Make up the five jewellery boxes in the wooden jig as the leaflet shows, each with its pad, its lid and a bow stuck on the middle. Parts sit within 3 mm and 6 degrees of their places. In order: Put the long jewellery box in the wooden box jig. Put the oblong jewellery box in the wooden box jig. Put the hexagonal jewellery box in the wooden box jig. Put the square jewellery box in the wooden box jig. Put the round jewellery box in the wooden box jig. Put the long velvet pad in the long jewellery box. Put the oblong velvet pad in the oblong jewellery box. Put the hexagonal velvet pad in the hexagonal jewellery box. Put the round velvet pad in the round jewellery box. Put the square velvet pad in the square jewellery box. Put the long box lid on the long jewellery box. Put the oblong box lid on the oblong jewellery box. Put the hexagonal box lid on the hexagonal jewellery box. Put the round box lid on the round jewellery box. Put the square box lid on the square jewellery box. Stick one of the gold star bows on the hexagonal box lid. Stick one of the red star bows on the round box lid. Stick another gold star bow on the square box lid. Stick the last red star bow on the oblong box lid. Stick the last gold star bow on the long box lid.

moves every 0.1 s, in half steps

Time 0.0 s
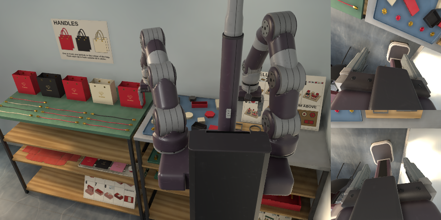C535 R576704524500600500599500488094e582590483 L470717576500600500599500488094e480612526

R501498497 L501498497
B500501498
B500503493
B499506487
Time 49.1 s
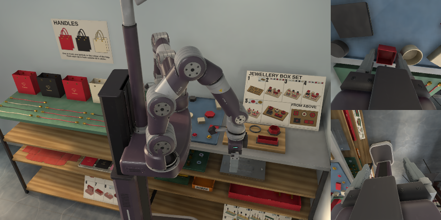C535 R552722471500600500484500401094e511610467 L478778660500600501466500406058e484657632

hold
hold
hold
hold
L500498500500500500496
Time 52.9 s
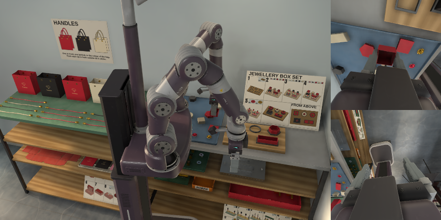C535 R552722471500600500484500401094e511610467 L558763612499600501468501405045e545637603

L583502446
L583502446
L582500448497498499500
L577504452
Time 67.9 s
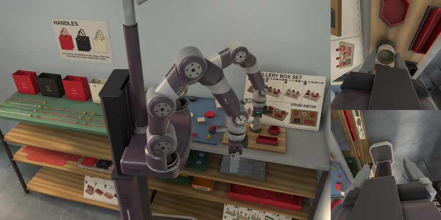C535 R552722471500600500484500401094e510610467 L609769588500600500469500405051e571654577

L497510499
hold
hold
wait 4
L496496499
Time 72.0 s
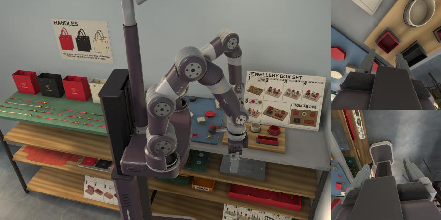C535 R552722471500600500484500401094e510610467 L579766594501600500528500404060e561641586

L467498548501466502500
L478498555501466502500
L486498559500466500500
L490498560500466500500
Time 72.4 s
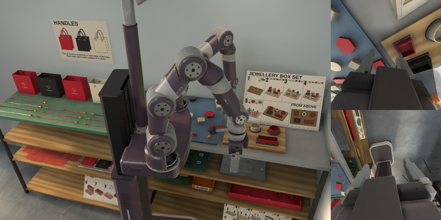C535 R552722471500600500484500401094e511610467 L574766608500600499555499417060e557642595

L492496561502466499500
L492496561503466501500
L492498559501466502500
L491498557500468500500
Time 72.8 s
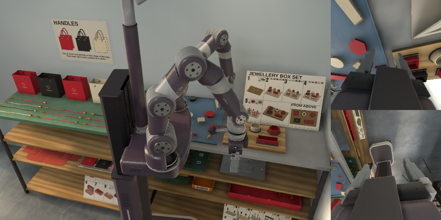C535 R552722471500600500484500401094e511610467 L572766622500600499575500434060e553644603

L492496559502468499500
L492498559502466499500
L491498557502466499500
L491496557502466499500
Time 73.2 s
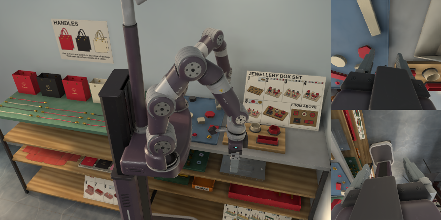C535 R552722471500600500484500401094e510610467 L571766635500600499589500455060e548647610

L492496559500466500500
L494498561500466500500
L494500561502466499500
L493502555503468501500
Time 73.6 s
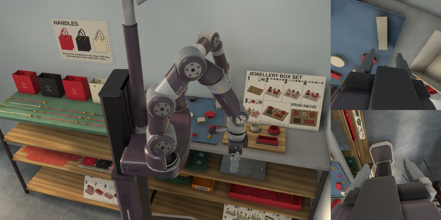C535 R552722471500600500484500401094e510610467 L570766648500600499598500480060e545652616

L491506549503472501500
L493514542502476499500
L495526531502482499500
L497528518502490499500
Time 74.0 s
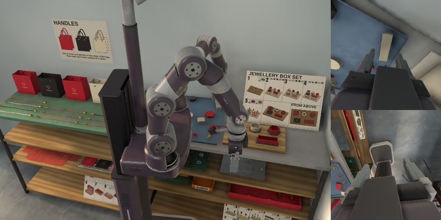C535 R552722471500600500484500401094e510610467 L569771657499600499600501497060e543659620

L497522505
L497512499
hold
L497498499
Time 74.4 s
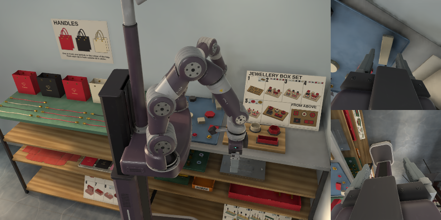C535 R552722471500600500484500401094e510610467 L569773657500600500600500497060e543662621

hold
hold
L498500501500500500496
L498504501
L496508499499500498496
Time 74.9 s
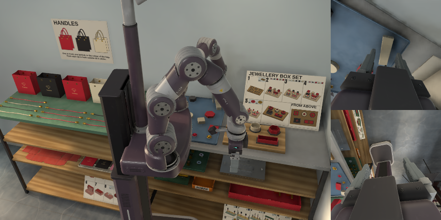C535 R552722471500600500484500401094e510610467 L569774658500600500600500497056e543663621

L496510499
L496510499500500500496
L497508499
L497506499502500499496
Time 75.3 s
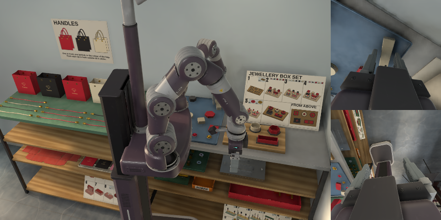C535 R552722471500600500484500401094e510610467 L568777658500600500600500497048e543665622

L497504499
L497500499499500498496
hold
hold
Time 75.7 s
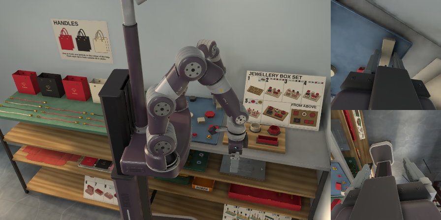C535 R552722471500600500484500401094e510610467 L568778658501600500600499497040e543666622

L497498499500500500497
hold
L499498498500500500497
hold
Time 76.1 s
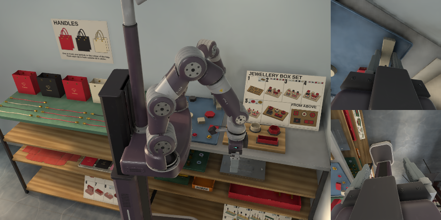C535 R552722471500600500484500401094e510610467 L568778658501600500600499497034e543666622

L497496499502500499497
hold
L497498499500500500497
L499498498
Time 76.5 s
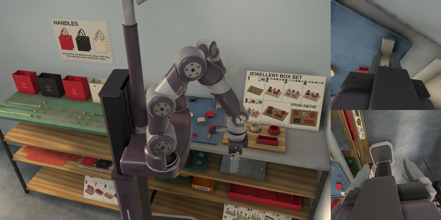C535 R552722471500600500484500401094e510610467 L568778658501600500600499497028e543666622

L499498498500500500497
hold
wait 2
L497492499
L497482499
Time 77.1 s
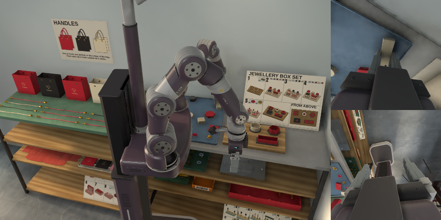C535 R552722471500600500484500401094e510610467 L568777658500600500600500497028e543665622

L497468499
L499456498
L498440494500502500500
L498430486500506500500
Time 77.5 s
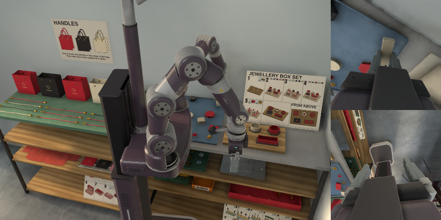C535 R552722471500600500484500401094e511610467 L568768658501600500600499496028e542657620

L502444461500516500500
L506468435498528501500
L509486424498534501500
L507494424500534500500
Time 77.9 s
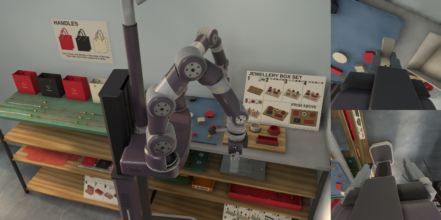C535 R552722471500600500484500401094e511610467 L570760646501600500598499478028e543646614

L505496425500534500500
L505496425498534501500
L507496424498534501500
L507498424500534500500
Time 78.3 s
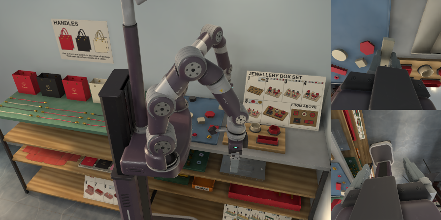C535 R552722471500600500484500401094e511610467 L571760630501600500589500454028e547641606

L505500423500534500500
L503500423498534501500
L505500423498534501500
L507500424498532501500
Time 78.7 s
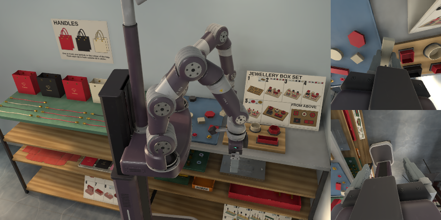C535 R552722471500600500484500401094e511610467 L573760613500600500574500433028e552638597

L507498424498532501500
L509496424500534500500
L516496426500534500500
L526496431497534499500
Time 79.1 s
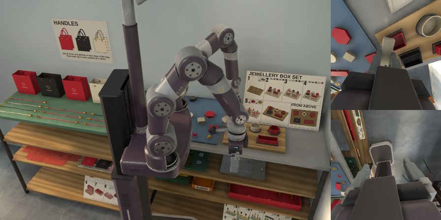C535 R552722471500600500484500401094e511610467 L576760597500600501554501416028e557636587

L536496436497534499500
L546496441500534500500
L554496447500534500500
L557496450497532499500
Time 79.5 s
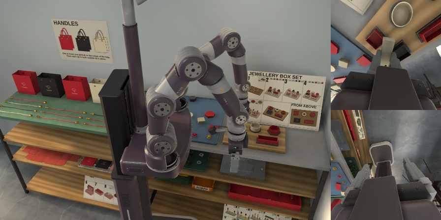C535 R552722471500600500484500401094e510610467 L586759584500600501531501405028e562637576

L556498452497532499500
L559500454499534498500
L559500454500534500500
L559500454500534500500
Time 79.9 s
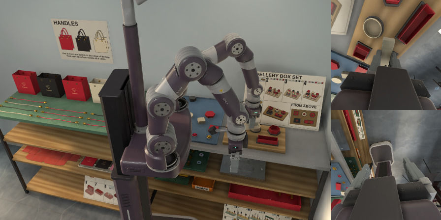C535 R552722471500600500484500401094e510610467 L599760574499600500506500400028e566641568

L561500455499534498500
L560500458499532498500
L555502461499530498500
L547508464499528498500
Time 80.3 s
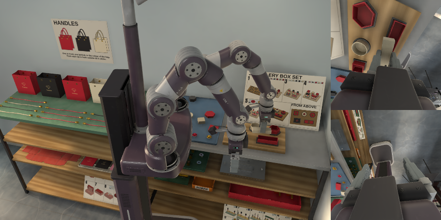C535 R552722471500600500484500401094e510610467 L612760564500600500481500402028e571647562

L537516471499522498500
L525524481499514498500
L511524490499508498500
L501516497
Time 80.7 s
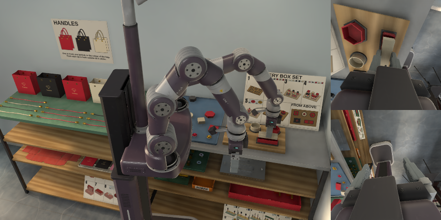C535 R552722471500600500484500401094e510610467 L618765560500600500469500405028e574654559

L498506501
hold
L497498499
hold
hold
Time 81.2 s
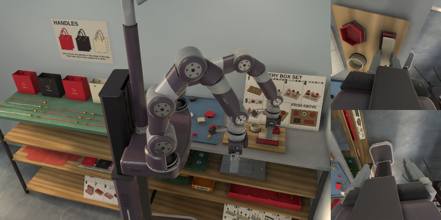C535 R552722471500600500484500401094e510610467 L618766560500600500469500405028e574655559

hold
hold
L499500498500498500500
L499502498
L497504499500500500500
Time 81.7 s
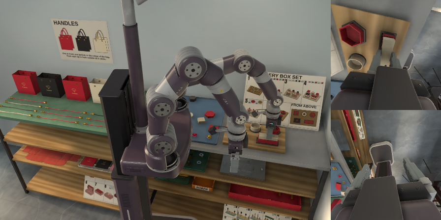C535 R552722471500600500484500401094e510610467 L619767560500600500469500405028e574655559

L497504499
hold
L498498501
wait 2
L497502499
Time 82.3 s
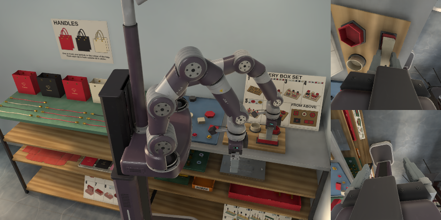C535 R552722471500600500484500401094e510610467 L618767560500600500469500405028e574656559

L497506499
L497508499
L498508501
hold
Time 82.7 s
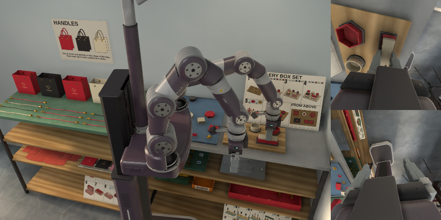C535 R552722471500600500484500401094e510610467 L618769560500600500469500405028e575658559

hold
hold
L497498499500500500529
hold
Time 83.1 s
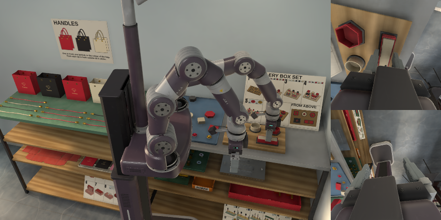C535 R552722471500600500484500401094e510610467 L618770560500600500469500405054e575658559

hold
L500498500
hold
hold
hold
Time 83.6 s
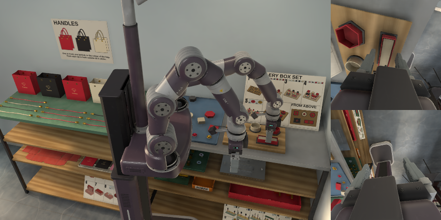C535 R552722471500600500484500401094e510610467 L619770560500600500469500405057e575658559

L497492499
L496484499
L490474503
L480470509500502500500
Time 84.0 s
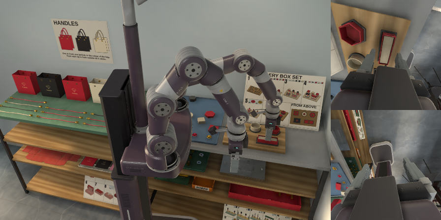C535 R552722471500600500484500401094e510610467 L617766560500600500469500405057e574655559

L457476518500504500500
L437488527500504500500
L421496534500504500500
L412498539501506502500
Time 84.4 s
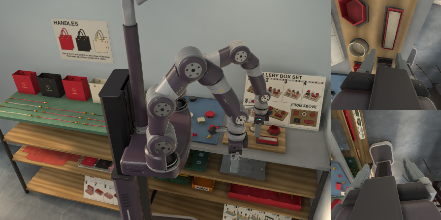C535 R552722471500600500484500401094e510610467 L603764567501600500466500406057e570646563

L409498538501506502500
L409500536501506502500
L407498538501506502500
L407498538500506500500
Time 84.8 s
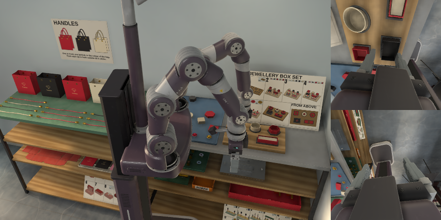C535 R552722471500600500484500401094e510610467 L583764575501600500461500408057e564640570

L407498536500506500500
L409498536501506502500
L409496536501506502500
Re500498500 L410496533501506502500e460494545
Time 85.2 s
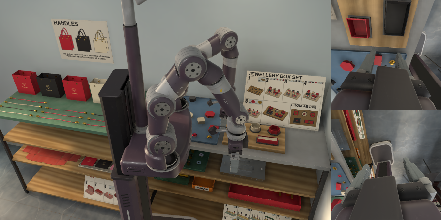C535 R552722471500600500484500401094e510610467 L563763583500600500457500410057e558637580

L412498533500506500500e457496548
Re500498500 L410500535500506500500e456500554
L409498536501506502500
L409498536501506502500
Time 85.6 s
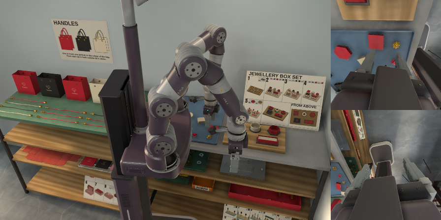C535 R552722471500600500484500401094e511609467 L544763591501600499453500412057e548636592

L409498536503506501500
L409498538503506501500
L411498537503506501500
L413498536503506501500
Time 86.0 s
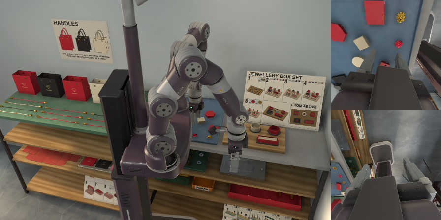C535 R552722471500600500484500401094e511610467 L527763598501600500449500414057e531637607

L410500535501506504500
L410502535501506504500
L409502538501506502500
L407502538503506501500
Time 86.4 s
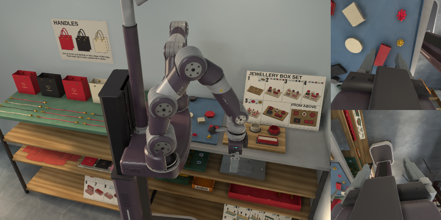C535 R552722471500600500484500401094e511610467 L505764607501600499445500417057e508637616

L408500540503506503500
L410500540501506504500
L411500537501506502500
L412502535501506502500
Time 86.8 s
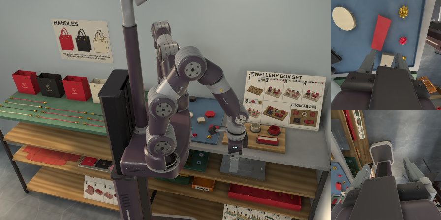C535 R552722471500600500484500401094e511610467 L487764614501600500441501419057e486637616

L420512532
L432522530501504502500
L458532520
L482538510
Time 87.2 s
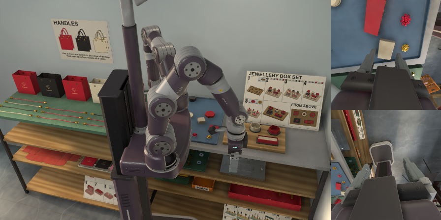C535 R552722471500600500484500401094e511609467 L473770620501600500439500421057e474642617

L495532504
L499520503
hold
hold
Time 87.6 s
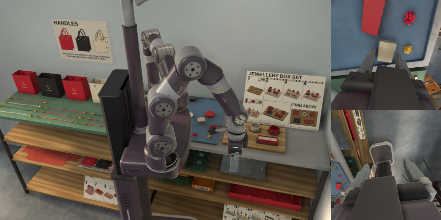C535 R552722471500600500484500401094e511609467 L472774621500600500439500421057e473647619

L501498497
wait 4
L501498497
hold
L502500499
hold
